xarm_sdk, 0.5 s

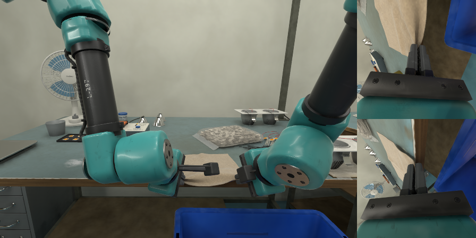R 679 -200 17, 52 55 -65, -45 -47 -76, 2. L 584 -53 16, 74 16 -65, -64 -14 -76, 3. Camera 223 -285 277, 82 52 -23, 53 -85 1
right.set_servo_cartesian([679.4, -200.2, 16.8, -130.7, 0.0, -43.7])
right.set_gripper_position(17)
left.set_servo_cartesian([584.2, -53.4, 16.4, -130.6, -0.3, -77.7])
left.set_gripper_position(25)

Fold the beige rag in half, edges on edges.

right.set_servo_cartesian([689.4, -192.5, 36.0, -135.5, 1.4, -43.3])
right.set_gripper_position(3)
left.set_servo_cartesian([588.4, -50.4, 36.6, -135.2, -2.0, -77.4])
left.set_gripper_position(42)
